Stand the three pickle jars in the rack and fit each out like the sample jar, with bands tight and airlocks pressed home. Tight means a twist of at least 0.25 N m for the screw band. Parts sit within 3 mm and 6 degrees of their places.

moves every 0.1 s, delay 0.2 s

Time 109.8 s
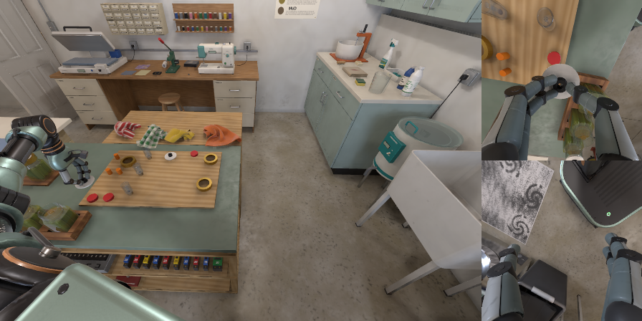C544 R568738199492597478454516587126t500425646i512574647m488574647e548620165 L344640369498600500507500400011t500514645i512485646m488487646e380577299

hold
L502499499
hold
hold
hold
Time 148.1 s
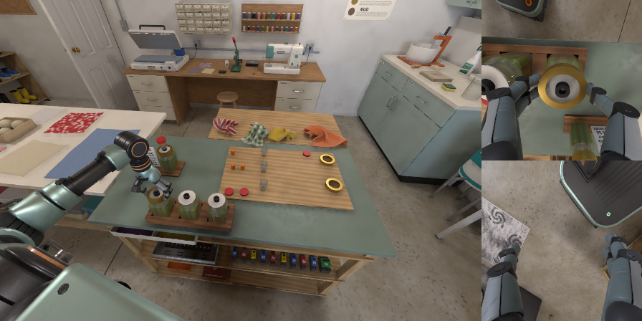C544 R568738200492597478454516587126t500425646i512574647m488574647e547620165 L418648364501600502405500531064t500543645i512463646m488461647e381593291

L499501501500540501500
L500500501500541501500
L500500501500540500500
L500500501501539500500
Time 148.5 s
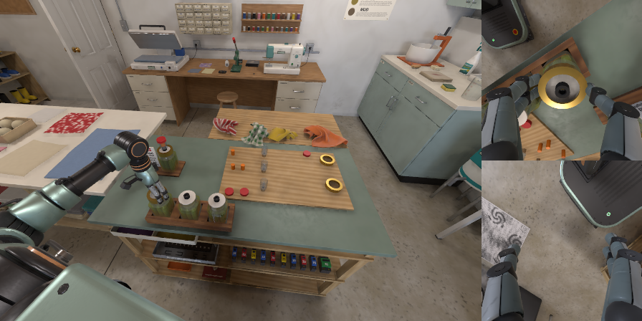C544 R568738200492597478454516587126t500425646i512574647m488574647e547620165 L420648364502600501433500574064t500543645i512463646m488461647e382593291

L501500501501540500500
L501500500500541501500
L501500500500541500500
L502500500500540500500
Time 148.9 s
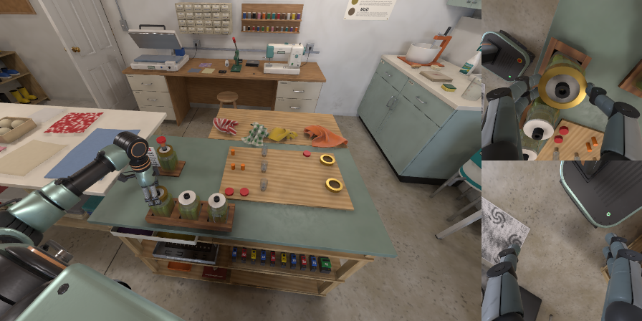C544 R568738200492597478454516587126t500425646i512574647m488574647e547620165 L423648363502600500492500600064t500544645i512463646m488461647e382593291

L502500500501535500500
L502500500501520500500
hold
L502500499500501500500
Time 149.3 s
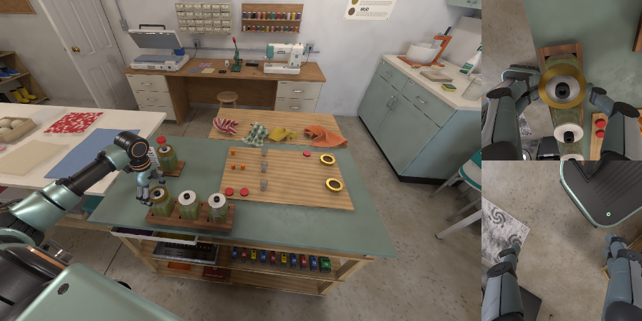C544 R568738200492597478454516587126t500425646i512574647m488574647e547620165 L423648361502600500536500593064t500543645i512463646m488461647e382593291

hold
L501499500
hold
hold
hold
